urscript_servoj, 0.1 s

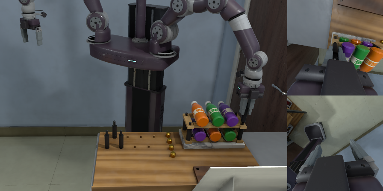R joints 65 19 8 112 0 41 -65, 213 -512 317, 0 0 -100, 0 -100 0, 94. L joints 77 35 30 77 -1 37 -45, 156 620 187, -1 0 -100, 52 -85 -1, 19. Torso joints 881. Base. Camera 1273 692 752, -80 -40 -44, -46 89 4
servoj([1.1293, 0.3290, 0.1356, 1.9576, -0.0005, 0.7203, -1.1289]) # right
rq_move(0) # right
servoj([1.3487, 0.6184, 0.5303, 1.3521, -0.0116, 0.6381, -0.7927]) # left
rq_move(205) # left
set_torso([0.881])
set_base([0.000, 0.000, 0.0000])

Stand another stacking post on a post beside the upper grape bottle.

servoj([1.3501, 0.6270, 0.5342, 1.3495, -0.0109, 0.6280, -0.7942]) # left
rq_move(254) # left
set_base([0.000, 0.000, -0.0002])
